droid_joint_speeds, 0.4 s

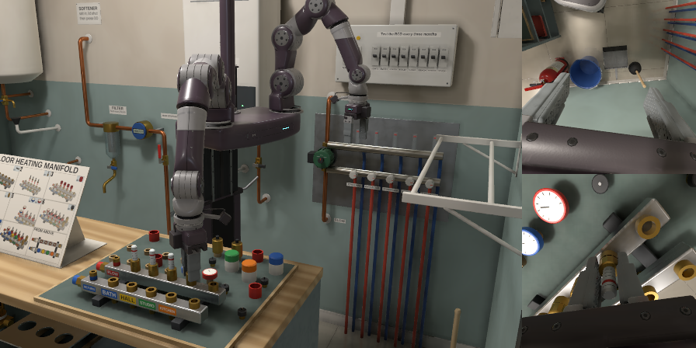R joints 52 64 20 66 0 31 57, 355 -558 951, 0 0 -100, 94 -33 0, 23. L joints 15 -1 37 117 0 27 -15, 324 257 1153, 0 0 -100, 0 100 0, 94. Torso joints 914. Base. Camera 1166 -1248 1505, -62 73 -28, 76 65 0

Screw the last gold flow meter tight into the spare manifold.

[0.00, -0.01, 0.02, -0.02, 0.00, 0.00, 2.15, 1.00, 0.00, 0.00, 0.00, 0.00, 0.00, 0.00, 0.00, 0.00, 0.000, 0.000, 0.000, 0.000]
